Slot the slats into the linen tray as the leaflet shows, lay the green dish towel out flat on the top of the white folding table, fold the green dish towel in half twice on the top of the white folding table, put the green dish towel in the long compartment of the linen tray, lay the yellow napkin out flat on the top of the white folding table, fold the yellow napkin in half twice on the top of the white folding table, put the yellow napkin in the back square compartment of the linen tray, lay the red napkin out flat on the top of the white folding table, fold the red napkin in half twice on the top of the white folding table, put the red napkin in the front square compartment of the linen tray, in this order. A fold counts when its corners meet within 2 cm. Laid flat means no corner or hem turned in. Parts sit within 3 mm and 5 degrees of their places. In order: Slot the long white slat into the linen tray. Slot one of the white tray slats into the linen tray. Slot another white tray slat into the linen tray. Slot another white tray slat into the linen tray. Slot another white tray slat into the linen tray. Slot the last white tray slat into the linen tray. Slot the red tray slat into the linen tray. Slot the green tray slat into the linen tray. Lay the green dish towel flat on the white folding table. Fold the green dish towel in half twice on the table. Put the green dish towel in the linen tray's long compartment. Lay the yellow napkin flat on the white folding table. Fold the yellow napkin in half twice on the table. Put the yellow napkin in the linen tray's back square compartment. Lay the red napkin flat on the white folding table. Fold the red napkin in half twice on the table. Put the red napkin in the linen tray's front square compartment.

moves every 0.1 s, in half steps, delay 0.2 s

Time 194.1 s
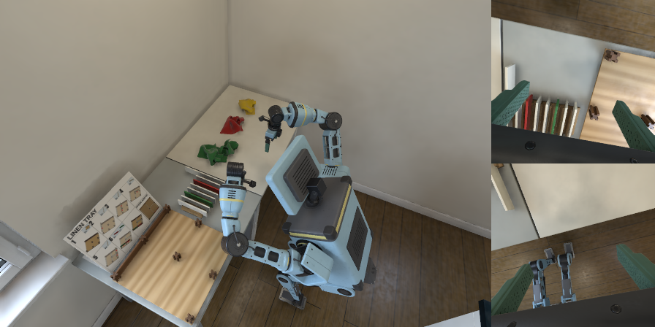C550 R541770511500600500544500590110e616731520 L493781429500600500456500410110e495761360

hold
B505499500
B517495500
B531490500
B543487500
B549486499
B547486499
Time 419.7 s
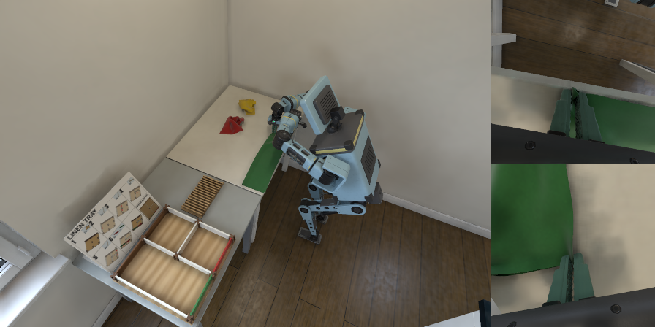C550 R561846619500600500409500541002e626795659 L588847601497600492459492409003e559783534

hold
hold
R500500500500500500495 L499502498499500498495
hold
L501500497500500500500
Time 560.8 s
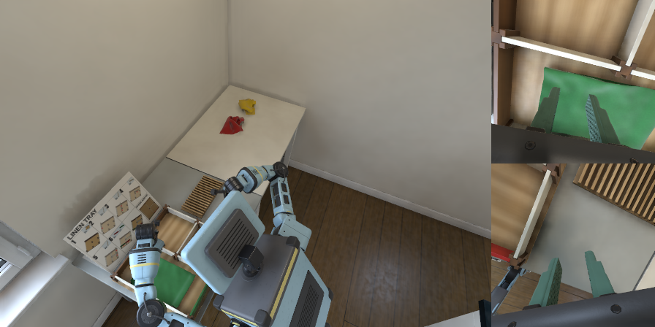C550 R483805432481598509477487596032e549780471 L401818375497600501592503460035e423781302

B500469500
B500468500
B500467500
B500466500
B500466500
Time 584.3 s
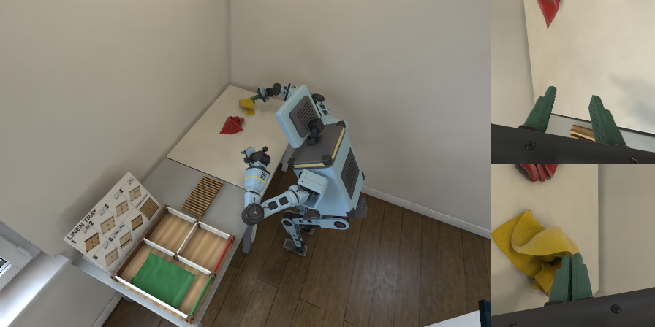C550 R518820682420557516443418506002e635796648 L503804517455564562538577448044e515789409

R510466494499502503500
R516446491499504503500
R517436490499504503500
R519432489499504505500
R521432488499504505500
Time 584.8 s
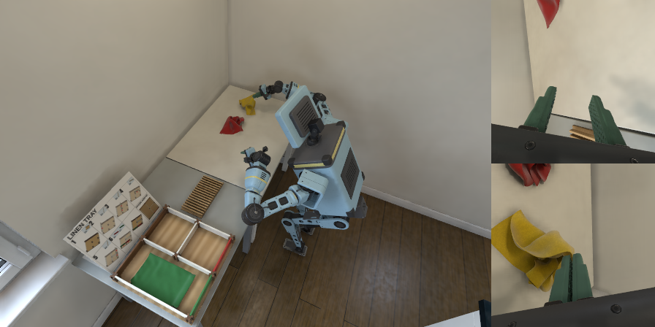C550 R521809680419556517445417507002e638793648 L503804517455564562538577448044e515789409

R521428485498504504500e516476500
R520426483498504504500
R520426483499504505500
R519430482500502504500
R518428480500502504500
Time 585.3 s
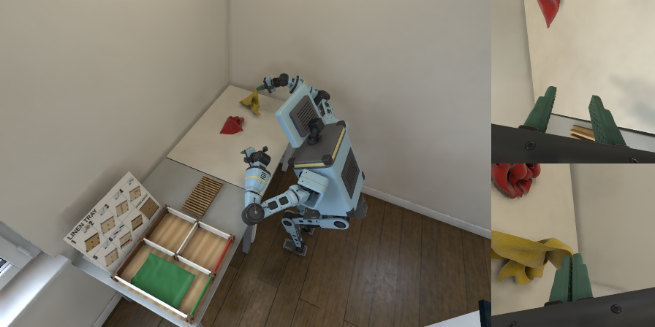C550 R527790677417552520449415511002e643788648 L503804517455564562538577448044e516789409

R518428476499504505500
R517428474499504505500e505476497
R516426472500502504500
R514426469503500505500
R513428467501500506500
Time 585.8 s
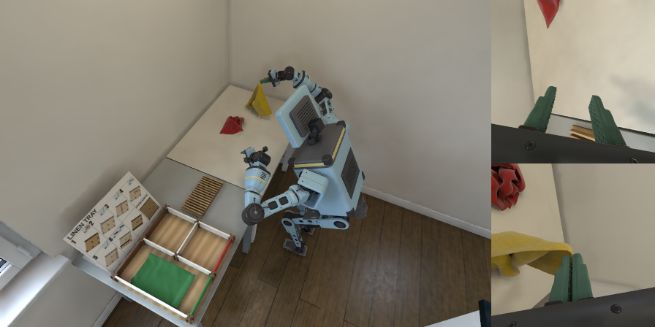C550 R532769670415548522453412512002e644782648 L503804517455564562538577448044e516789409

R515426466501502506500
R514426464501502506500
R516428463501502506500e494472494
R516430460501502506500
R513432455501500506500
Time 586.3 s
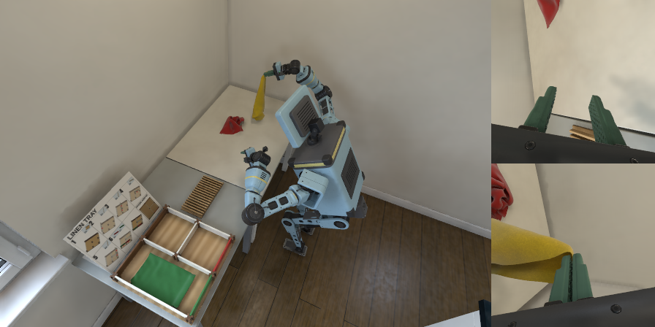C550 R536749660413543524459410511002e642776647 L503804517455564562538576448044e515789409

R508434454501500506500
R504440451503502505500
R501446451503502505500
R496454449e470478492
R492462447e460484491
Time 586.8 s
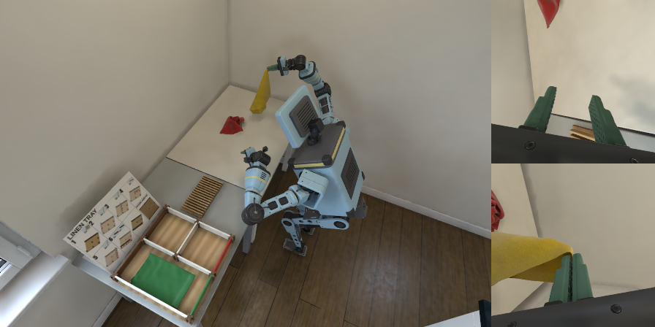C550 R538732647411538526464407510002e638768645 L503804517455564562538577448044e515789409

R489470446
R491470445501500502500e465482488
R490472443
R486476441499500503500e461480485
R485476442e455482482
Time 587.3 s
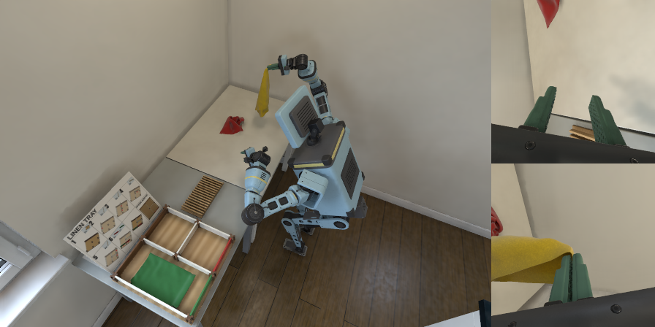C550 R536723632411537526465407510002e628763641 L503804517455564562538576448044e515789409

R484478440
R485478442501500502500
R486474444
R486476444
R487476445
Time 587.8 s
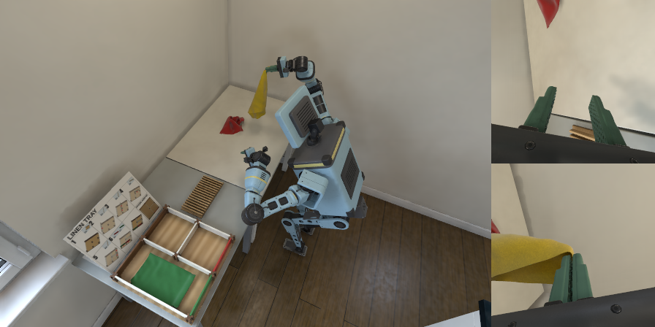C550 R532716616410535526466406510002e617756635 L503804517455564562538576448044e515789409

R489480453501500502500
R491486466e468492481
R494494482
hold
R500500500
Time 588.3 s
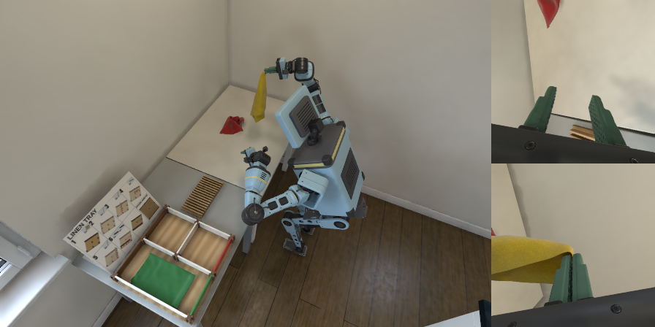C550 R530712605410534526467406509002e610752630 L503804517455564562538577448044e515789409

hold
hold
hold
hold
hold
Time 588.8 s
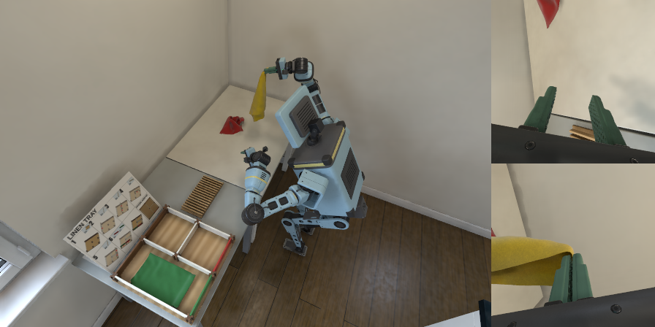C550 R529712605410534526467406509002e610752630 L503804517455564562538577448044e515789409

hold
hold
hold
hold
hold
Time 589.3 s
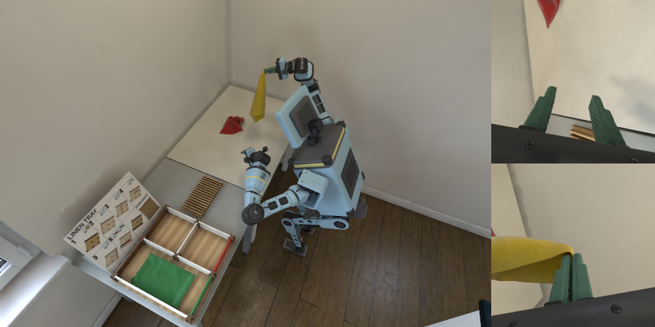C550 R529712605410534526467406509002e610752630 L503804517455564562538577448044e515789409

hold
hold
hold
hold
hold
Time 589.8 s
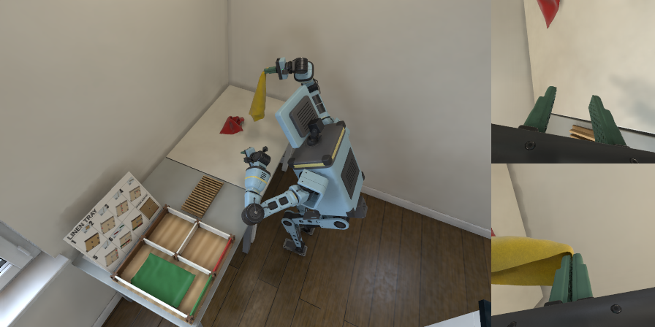C550 R530712605410534526467406509002e610752630 L503804517455564562538577448044e515789409

hold
hold
hold
hold
hold
